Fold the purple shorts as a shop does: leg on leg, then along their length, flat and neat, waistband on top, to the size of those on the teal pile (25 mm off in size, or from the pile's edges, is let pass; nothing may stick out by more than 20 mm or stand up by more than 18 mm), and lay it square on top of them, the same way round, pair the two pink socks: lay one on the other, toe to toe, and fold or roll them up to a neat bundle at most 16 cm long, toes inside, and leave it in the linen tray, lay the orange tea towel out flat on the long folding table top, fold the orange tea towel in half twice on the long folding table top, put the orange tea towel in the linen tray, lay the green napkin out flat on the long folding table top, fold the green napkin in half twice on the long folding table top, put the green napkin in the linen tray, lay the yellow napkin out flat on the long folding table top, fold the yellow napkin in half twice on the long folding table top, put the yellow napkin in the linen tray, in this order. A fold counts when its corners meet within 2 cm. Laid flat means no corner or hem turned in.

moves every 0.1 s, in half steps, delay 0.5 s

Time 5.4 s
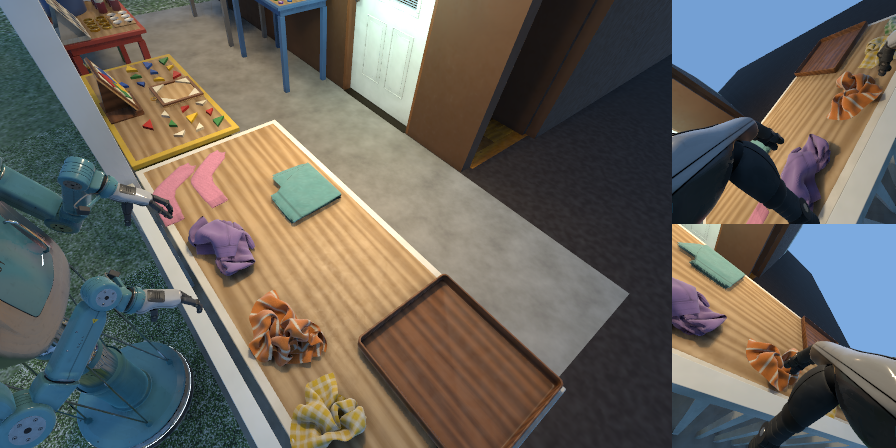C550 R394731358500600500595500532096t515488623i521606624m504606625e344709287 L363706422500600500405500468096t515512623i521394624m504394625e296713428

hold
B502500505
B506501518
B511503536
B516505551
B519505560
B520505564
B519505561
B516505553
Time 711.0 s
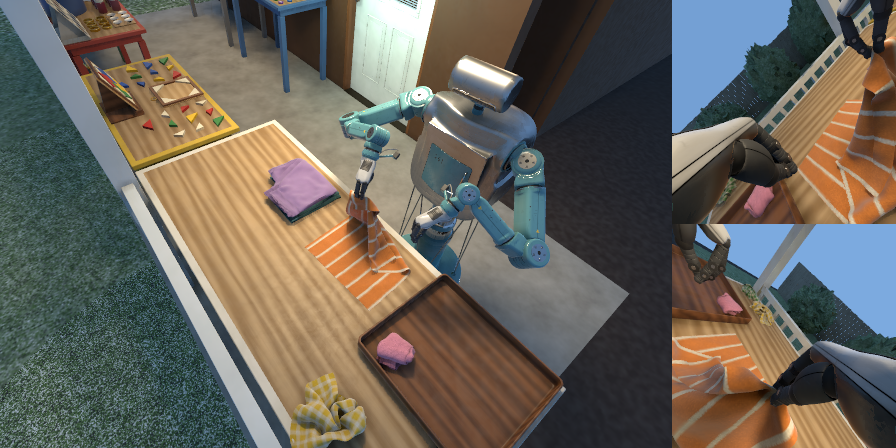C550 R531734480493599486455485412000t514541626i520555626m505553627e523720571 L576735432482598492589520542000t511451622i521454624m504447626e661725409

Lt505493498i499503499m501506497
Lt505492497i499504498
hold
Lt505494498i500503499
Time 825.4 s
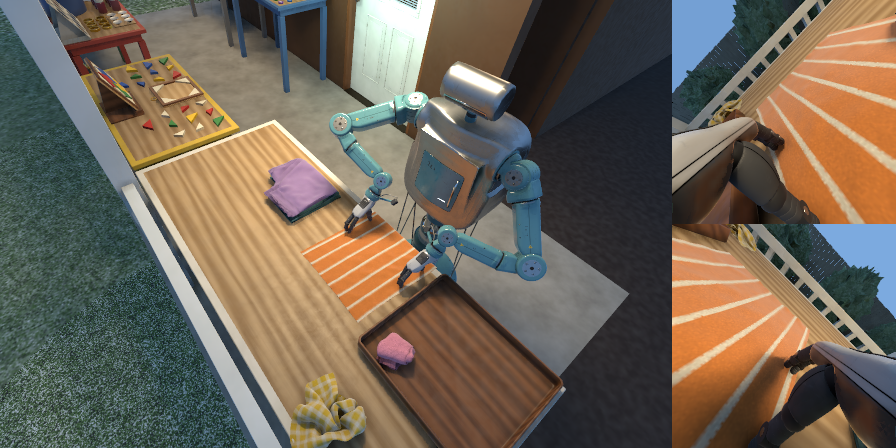C550 R534789488498600499418498443096t515488623i521606624m504606625e512712553 L581789425499600499583502556096t515512623i521396625m504394625e670743410

Lt499501500
hold
hold
Lm500499500
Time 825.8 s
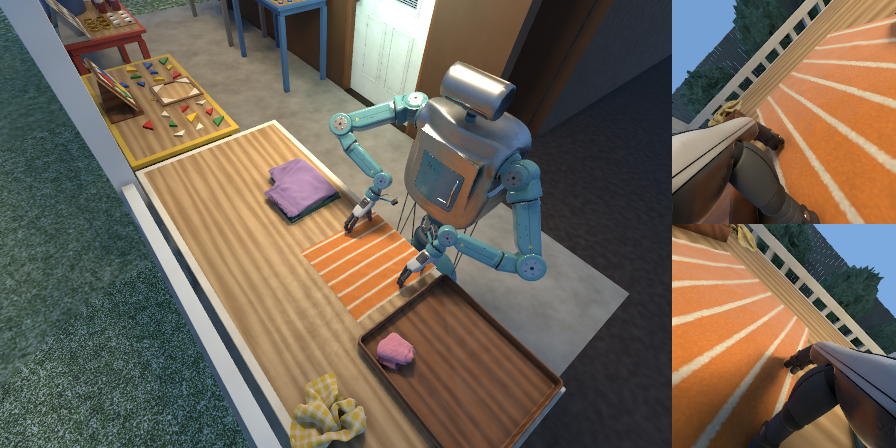C550 R534789488498600499418498443096t515488623i521606624m504606625e512712553 L581789425498600499582502557096t516511623i521396625m504393625e670743410

hold
Lt500502499
L503510500501500498500
hold
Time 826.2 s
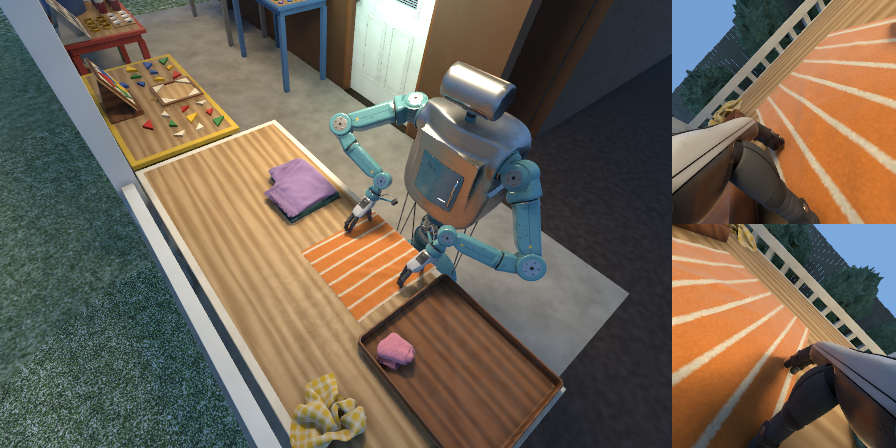C550 R534789488498600499418498443096t515488623i521606624m504606625e512712553 L581789425499600499582502557096t515511623i521396625m504394625e670743410

Rt501502501 L502508501
L500508500
hold
hold
Rt500503501 Lt500500499
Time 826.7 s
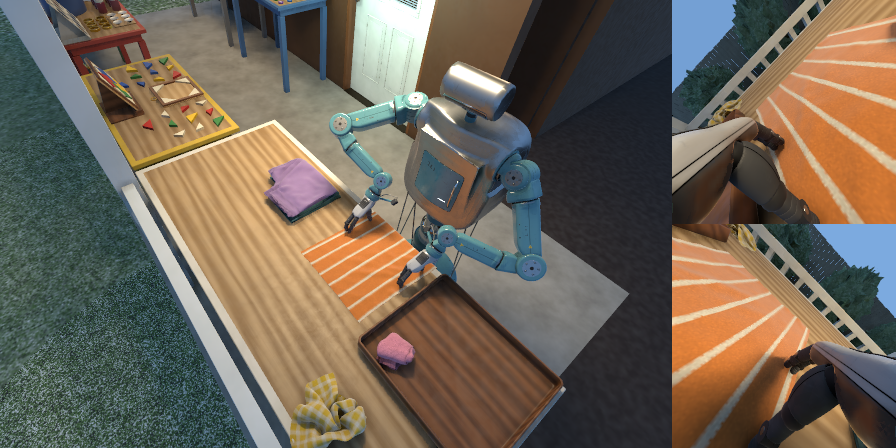C550 R534789488498600499418498443096t515488623i521606624m504606625e512712553 L582789425498600499582502557096t515512623i521396625m504393625e670743410

R500506500t500505501i500490501m500495500 Lt500490502i500504500m500504500
Rt500510502i500484502m500490500 Lt500484502i500510500m500510500
R500508500t500511501i500484501m500488500 Lt500483502i500510500m500513500
Rt500515501i500494500m500487500 L503510500t500491501i500508499m500513500
R500508503500500500500t500514501i500496500m500487501 Lt501493501m500512501
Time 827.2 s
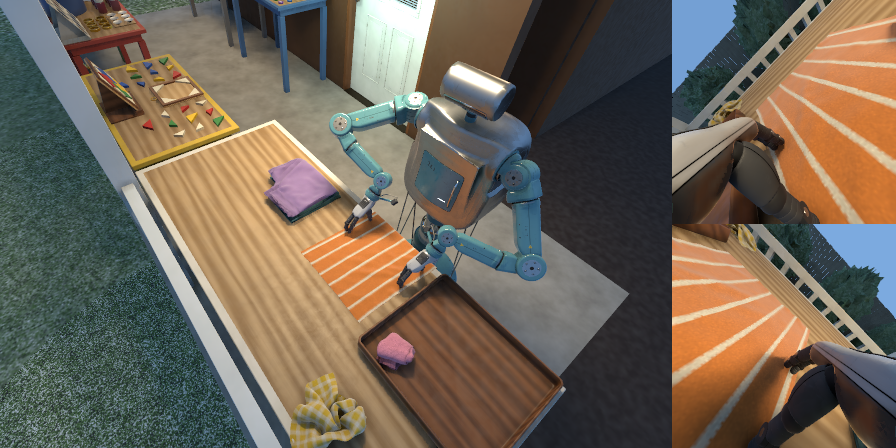C550 R534789488498600499418498443096t515487623i521606624m504607625e512711553 L581789425498600499582502557096t515512622i521396625m504393625e670743410

Ri500493500m500496500 L501508498i500505500m500506501
Rt501521501i499485500m500494501 Lm500506500
Rt502531498i499480498m500491499 Lt500495500m500505500
Rt502530498i500483498m500490500 Lt500495500
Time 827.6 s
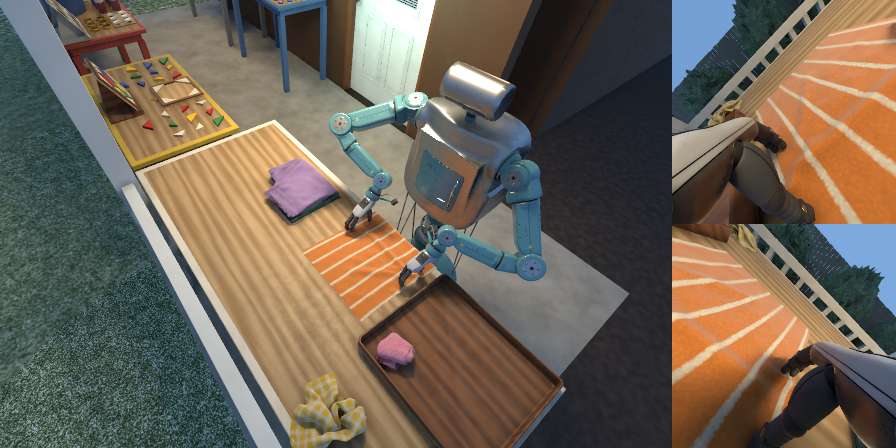C550 R535789488499600499418499443083t515496624i521590625m504597625e512711554 L582789425499600499582501557081t514501624i521408625m504404625e670743410

R496510499t502522497i500489498m500490499 Lt500495500
Rt501509498i500493499m500490499 Lt501491501i500506500m500503500
Rt500501500i500496500m500492500 Lt501480500i500513500m500507500
Rt499497501i500499501 Lt502473499i500517499m500510500
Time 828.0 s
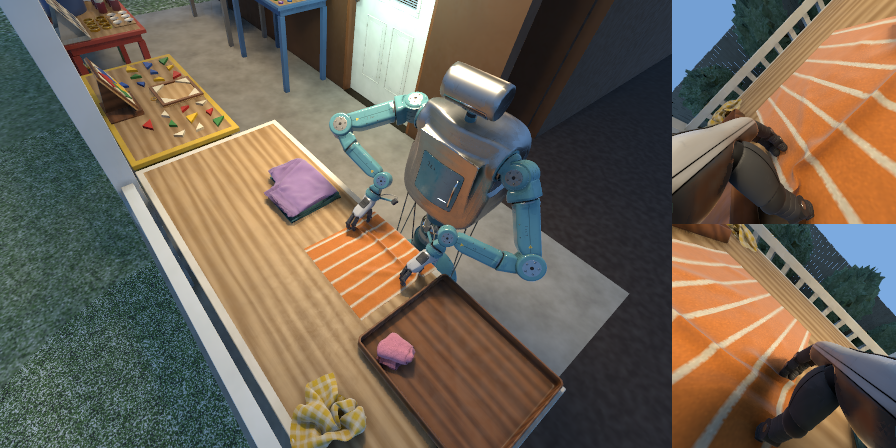C550 R535788488499600500418499443058t515510625i521575625m504588625e512711554 L582788425499600499583501556073t515499624i521412625m504410625e670743410

Rt499496501m500497501 Lt501479499i500512499
Ri500500501 Lt501485498i500509499m500509500
Rt499496501m500497500 Lt501493499m500508500
Li500504500m500507500
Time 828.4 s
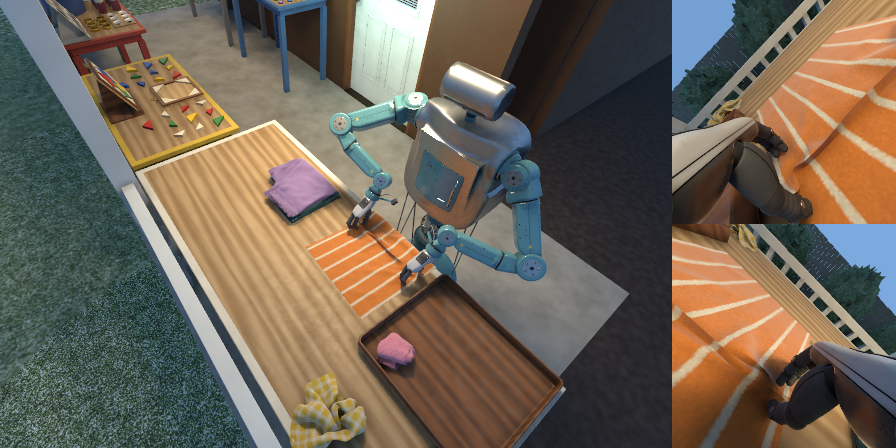C550 R535789488499600499418499443026t516529622i521563623m504576624e512711554 L582788425499600500582501557064t515494625i521418625m504413625e670743410

Rt499496501 Lt500499500m500505500
Li500502500m500504500
Lt500501500
Ri500501501
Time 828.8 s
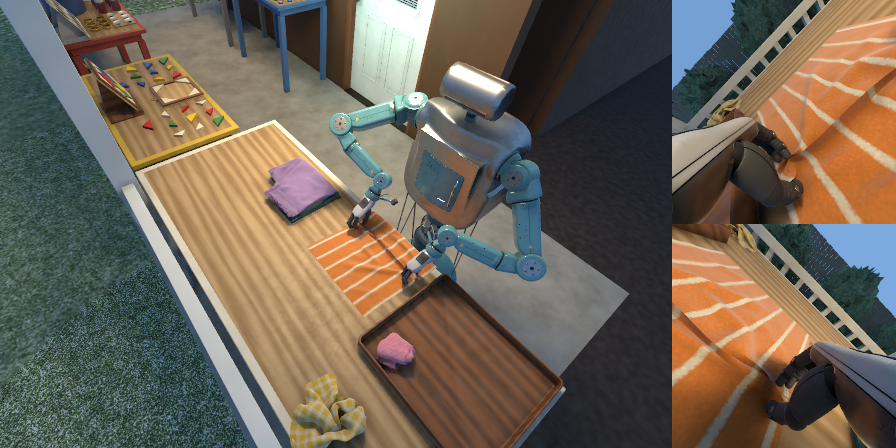C550 R534788488498600499418498443026t516528623i521563624m504574625e512711554 L581788425499600499582501557031t515474623i521432624m504424624e670743410

Rm500499501 Lm500502501
Lt500502501
Li500499501m500501501
hold
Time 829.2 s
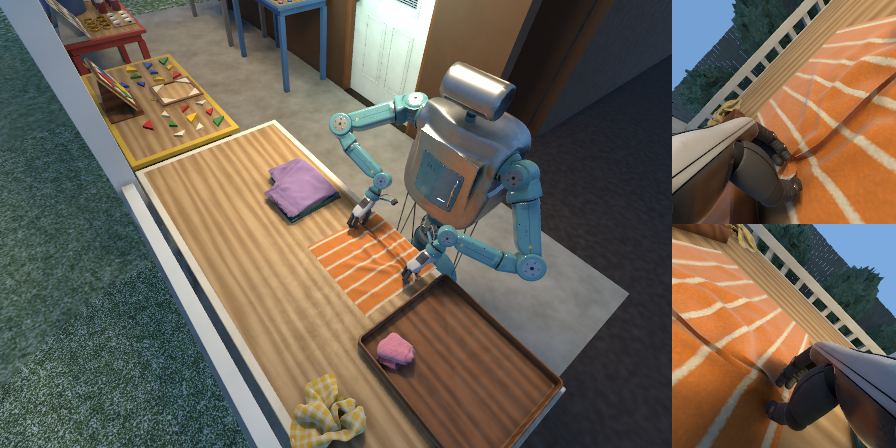C550 R534788488498600499418498443026t516528623i521563624m504573625e512711554 L581789425499600499582501557027t515474623i521434624m504429624e670743410

Rm500499500 Lm500501500
Li500501500
hold
hold
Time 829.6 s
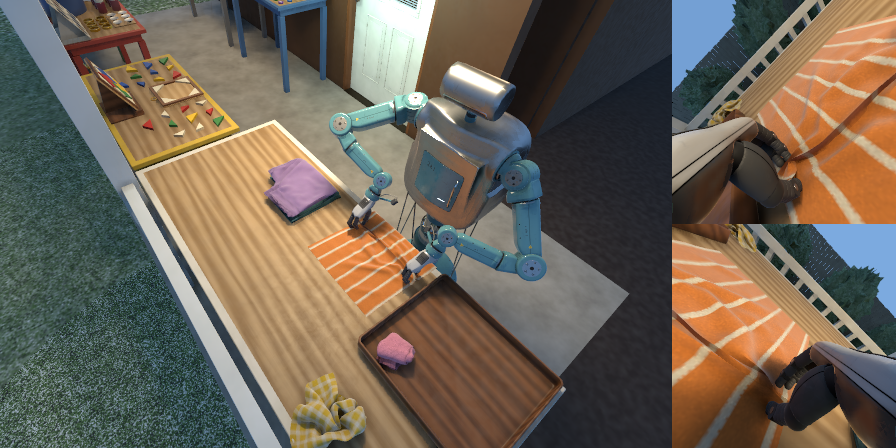C550 R534788488498600499418498443027t516526623i521563625m504573625e512711554 L581788425499600499582502557027t515474623i521434625m504431625e670743410

hold
hold
hold
Li500499500
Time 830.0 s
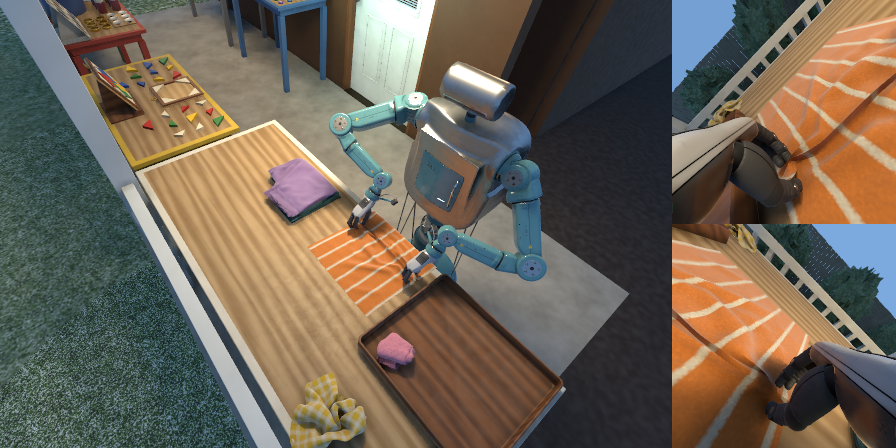C550 R534788488498600499418498443027t516526623i521563625m504572625e512711554 L581788425499600499582502557027t515474624i521434625m504431625e670743410

hold
hold
hold
hold
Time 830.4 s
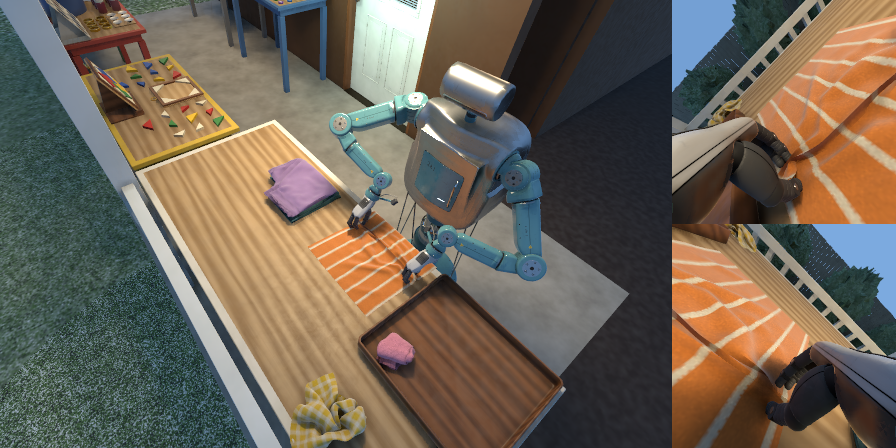C550 R534788488498600499418498443027t516526623i521563625m504572625e512711554 L581788425499600499582501557027t515474624i521435625m504431625e670743410

Rt500499501i500499500m500498500 Lt500500501i500502500m500502500
Rt500507499i500494498m500495499 Lt501492498i500507498m500504499
Rt501516496i500488496m500492498 L502508501t502483495i500512496m500507498
R500506503t502522493i500485494m500491497 Lt502477492i499515495m500509497
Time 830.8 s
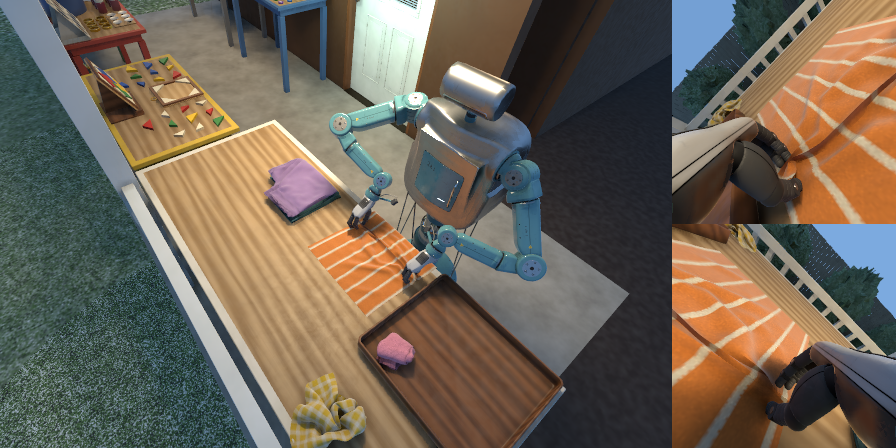C550 R534788488498600499418498443027t516526623i521563625m504572625e512711554 L581788425499600499582501557027t515474624i521434625m504431625e670743410

Rt502518494i500489496m500493498 L500504500m500507499
Rt501514495i499491497m500495499 Lt501489497i500508498m500505500
R500504500t501514495i499490497 L502504501t501488497i500509498m500504500
R500506500t501515494i499488496m500497500 L500506500t501487496i500510497m500505499
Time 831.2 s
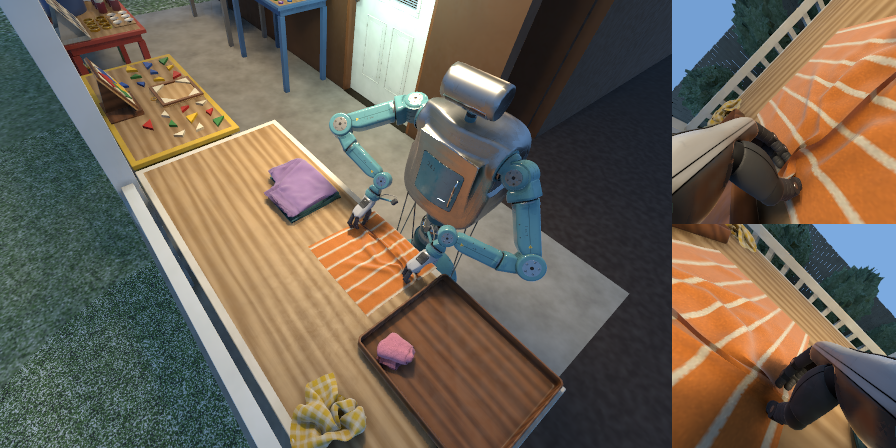C550 R535789488499600499418498443016t516532622i521557623m504568624e512712554 L582789425499600499582501557015t516468622i521441623m504435624e670743410

Rt501516494i499487496m500497500 L500508500t501485495i499512496m500506499
Rm500497500 L500508500t501484494i499513496
R499508502t502517494i500486495m500497500 Lm500505499
Rt502518493i500485494m500497499 Lt502482493i500514495m500505499
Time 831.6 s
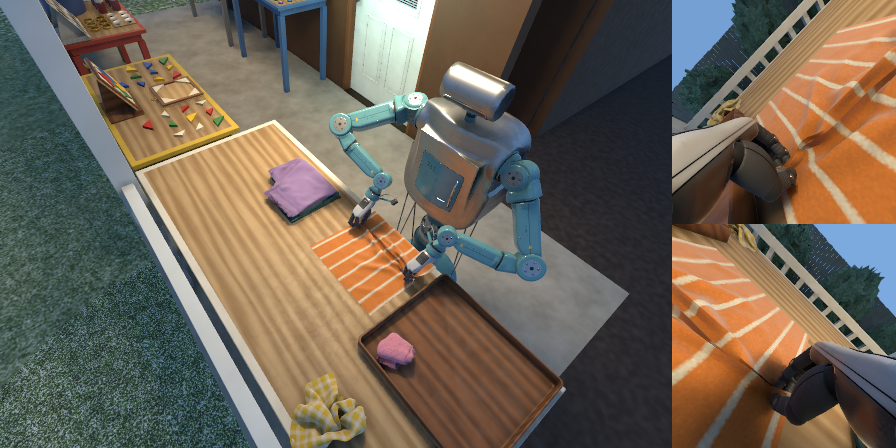C550 R535789488499600499418498443005t516538621i521555623m504560622e512712554 L582789425499600499582501557002t517460621i521444623m504441623e670743410

R500508503t502519493m500496499 L501508498m501506498
R502506501i498485494 L501506498t502481492i500514494
Lt501480492i499515494
Rt503520492i500484494m500496499 Lm500506498
